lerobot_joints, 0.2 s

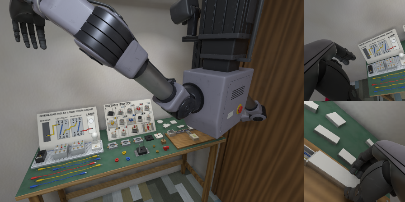R joints -35 46 112 7 -43 52, 340 -474 44, 2 0 -100, 95 -31 2, 24, tips 15 28 124, 22 67 125, 5 67 125, -12 43 55, -28 40 50. L joints 12 129 59 -45 86 156, 371 564 739, 0 0 -100, -100 0 0, 96, tips 15 12 123, 26 -105 124, 5 -106 125, -16 -106 122, -40 -102 103. Torso joints 697. Base. Camera -294 642 746, 70 -62 -35, -66 -75 1
{"right_j1.pos": -35.1, "right_j2.pos": 46.0, "right_j3.pos": 112.1, "right_j4.pos": 7.3, "right_j5.pos": -42.6, "right_j6.pos": 52.4, "right_grip.pos": 25, "right_thumb_x.pos": 15.2, "right_thumb_y.pos": 27.9, "right_thumb_z.pos": 124.2, "right_index_x.pos": 22.3, "right_index_y.pos": 67.2, "right_index_z.pos": 125.1, "right_middle_x.pos": 5.0, "right_middle_y.pos": 66.6, "right_middle_z.pos": 125.3, "right_ring_x.pos": -11.8, "right_ring_y.pos": 43.3, "right_ring_z.pos": 55.3, "right_little_x.pos": -27.7, "right_little_y.pos": 40.0, "right_little_z.pos": 50.5, "left_j1.pos": 11.8, "left_j2.pos": 128.5, "left_j3.pos": 59.1, "left_j4.pos": -45.2, "left_j5.pos": 85.6, "left_j6.pos": 156.2, "left_grip.pos": 100, "left_thumb_x.pos": 15.0, "left_thumb_y.pos": 12.0, "left_thumb_z.pos": 123.1, "left_index_x.pos": 25.9, "left_index_y.pos": -105.4, "left_index_z.pos": 124.4, "left_middle_x.pos": 5.0, "left_middle_y.pos": -106.2, "left_middle_z.pos": 125.3, "left_ring_x.pos": -16.1, "left_ring_y.pos": -106.3, "left_ring_z.pos": 121.7, "left_little_x.pos": -39.7, "left_little_y.pos": -102.0, "left_little_z.pos": 103.2, "t1.pos": 697.3, "forward.pos": 0.0, "left.pos": 0.0, "turn_left.pos": 0.0}

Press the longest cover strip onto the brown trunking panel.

{"right_j1.pos": -34.7, "right_j2.pos": 45.4, "right_j3.pos": 111.9, "right_j4.pos": 7.4, "right_j5.pos": -42.7, "right_j6.pos": 51.7, "right_grip.pos": 10, "right_thumb_x.pos": 19.3, "right_thumb_y.pos": 54.9, "right_thumb_z.pos": 114.1, "right_index_x.pos": 21.3, "right_index_y.pos": 52.5, "right_index_z.pos": 120.3, "right_middle_x.pos": 5.0, "right_middle_y.pos": 51.9, "right_middle_z.pos": 119.4, "right_ring_x.pos": -11.6, "right_ring_y.pos": 43.4, "right_ring_z.pos": 55.3, "right_little_x.pos": -27.3, "right_little_y.pos": 39.3, "right_little_z.pos": 50.9, "left_j1.pos": 11.8, "left_j2.pos": 128.5, "left_j3.pos": 59.2, "left_j4.pos": -45.3, "left_j5.pos": 85.6, "left_j6.pos": 156.3, "left_grip.pos": 100, "left_thumb_x.pos": 15.0, "left_thumb_y.pos": 11.9, "left_thumb_z.pos": 123.1, "left_index_x.pos": 25.9, "left_index_y.pos": -105.4, "left_index_z.pos": 124.4, "left_middle_x.pos": 5.0, "left_middle_y.pos": -106.2, "left_middle_z.pos": 125.3, "left_ring_x.pos": -16.1, "left_ring_y.pos": -106.3, "left_ring_z.pos": 121.7, "left_little_x.pos": -39.7, "left_little_y.pos": -102.0, "left_little_z.pos": 103.2, "t1.pos": 697.3, "forward.pos": 0.0, "left.pos": 0.0, "turn_left.pos": 0.0}
